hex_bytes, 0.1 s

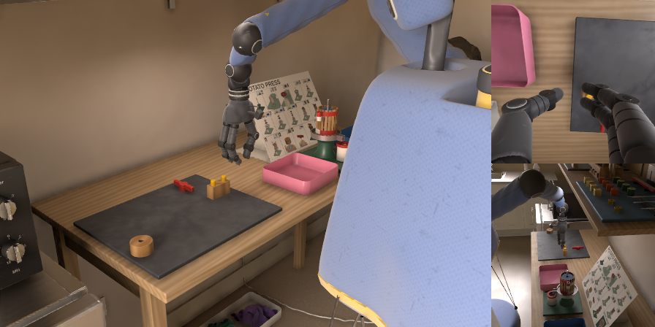R -18 510 1343, 1 100 0, -68 0 -73, 30, tips 0 -29 177, 15 24 178, -15 24 178. Base. Camera 645, 0 37 93, 100 0 0

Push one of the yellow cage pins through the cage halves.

7BD889843800800800D478008197FF800800800800800800800800800
